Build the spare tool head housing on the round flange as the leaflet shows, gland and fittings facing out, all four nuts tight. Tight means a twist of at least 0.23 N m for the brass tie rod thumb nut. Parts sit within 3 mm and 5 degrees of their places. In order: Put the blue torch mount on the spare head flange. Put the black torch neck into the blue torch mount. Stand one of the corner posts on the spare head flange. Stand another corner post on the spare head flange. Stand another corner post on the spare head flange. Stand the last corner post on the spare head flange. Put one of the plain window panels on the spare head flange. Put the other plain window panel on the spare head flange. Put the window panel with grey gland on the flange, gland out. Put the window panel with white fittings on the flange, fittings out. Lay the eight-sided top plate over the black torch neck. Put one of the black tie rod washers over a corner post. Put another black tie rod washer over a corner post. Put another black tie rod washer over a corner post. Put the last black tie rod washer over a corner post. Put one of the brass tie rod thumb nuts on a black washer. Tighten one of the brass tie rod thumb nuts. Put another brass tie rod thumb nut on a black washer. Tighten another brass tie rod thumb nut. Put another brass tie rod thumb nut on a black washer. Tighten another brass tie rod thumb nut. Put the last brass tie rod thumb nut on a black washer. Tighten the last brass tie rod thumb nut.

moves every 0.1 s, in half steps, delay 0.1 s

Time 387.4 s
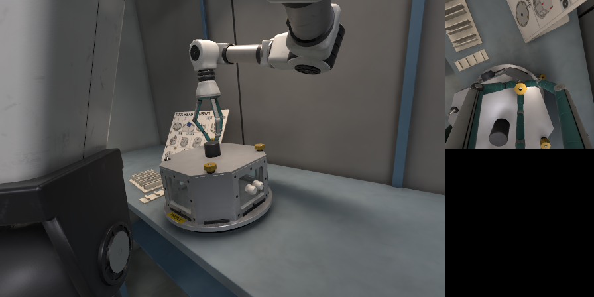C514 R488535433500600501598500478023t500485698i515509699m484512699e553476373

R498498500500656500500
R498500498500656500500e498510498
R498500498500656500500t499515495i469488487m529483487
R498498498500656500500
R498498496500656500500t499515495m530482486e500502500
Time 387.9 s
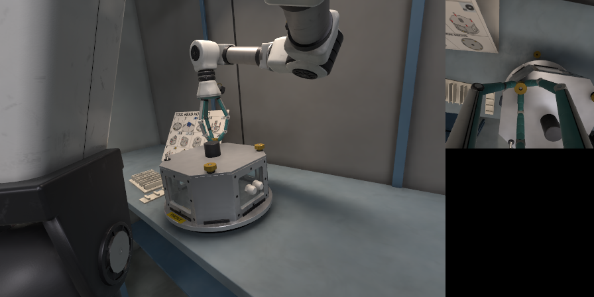C514 R488535433500600500521500402023t500485698i516510699m484511699e551479373

R498498496500656500500e504496500
R496498496500654500500
R496498496500654500500i468489486m529484487
R496498496500654500500e504498498
R496498496500656500500
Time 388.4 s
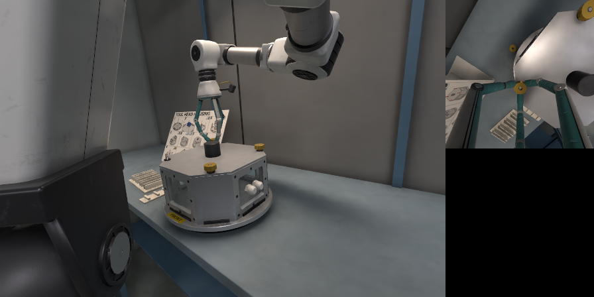C514 R489535433500600500434500425023t500484699i516510699m484511699e552479373

R494498496500656500500
R494498498500656500500
R494498498500656500500
R494498498500648500500m530485487
R494498498500608500500
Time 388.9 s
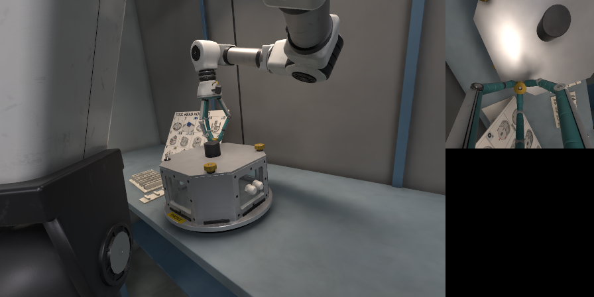C514 R488535432500600499404500528023t500484699i515509699m484510699e551481373

R494498498500564500500
R496498500
hold
hold
hold
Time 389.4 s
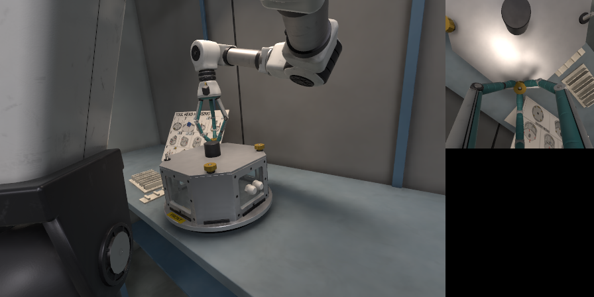C514 R488535432500600499416500554023t500483699i515509698m483510699e550483372

R494498500502492500500t500513496i476492491m523490491
R494496502502476500500t500504499i492497498m508496498
R494496502502436500500t500499500i501500500m499500500
R494496500502392500500i501501500m499501500
R496498500500360500500t500500499i501502500m499502500
R496496498500342500500t500500499i502502500m499502500
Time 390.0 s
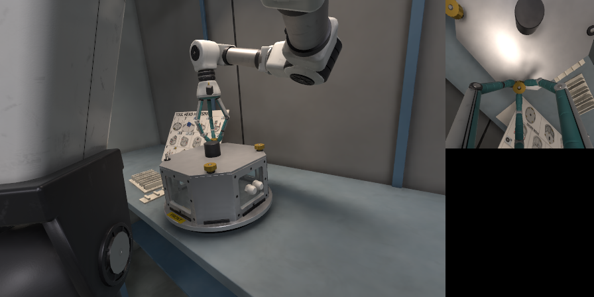C514 R488535433500600500405500531027t500480699i517509699m482509699e550481373

R498496498500336500500t500497500i504502500m497503500
R498498496500334500500t500496500i504502500m497502500
R498496496502334500500t500496500
R500498496500336500500t500498500
R500498498500336500500i501500500
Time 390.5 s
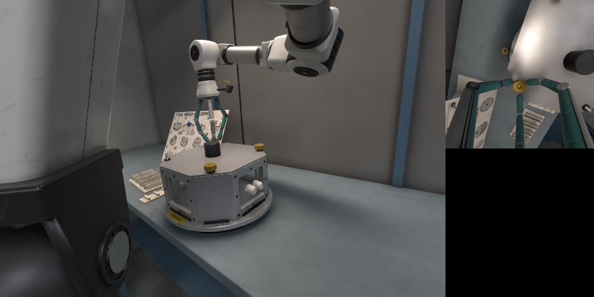C514 R488535432500600500435500424037t500474699i521512699m478513699e553476373

R500498498500336500500
R500498498500336500500
R500496498500336500500
R500496498500336500500
R498498498500336500500
